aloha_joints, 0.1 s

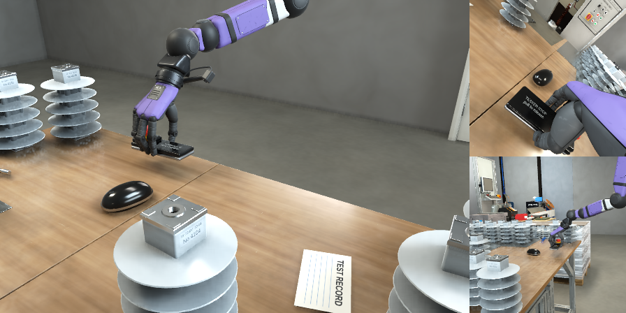R joints 29 3 78 -25 -46 -7, 449 -136 59, -1 -1 -100, 100 2 -1, 49, tips 15 14 122, 21 78 123, 4 78 123, -13 78 120, -28 75 108. Torso joints 478. Base. Camera 1057 486 428, -75 -51 -42, -56 83 -1
[0.514, 0.057, 1.355, -0.440, -0.795, -0.127, 0.52, 0.015, 0.014, 0.122, 0.021, 0.078, 0.123, 0.004, 0.078, 0.123, -0.013, 0.078, 0.120, -0.028, 0.075, 0.108, 0.478, 0.000, 0.000, 0.000]

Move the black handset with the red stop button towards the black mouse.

[0.408, 0.072, 1.257, -0.325, -0.706, -0.144, 0.36, 0.014, 0.035, 0.117, 0.021, 0.068, 0.122, 0.004, 0.068, 0.121, -0.012, 0.075, 0.119, -0.028, 0.073, 0.108, 0.478, 0.000, 0.000, 0.000]
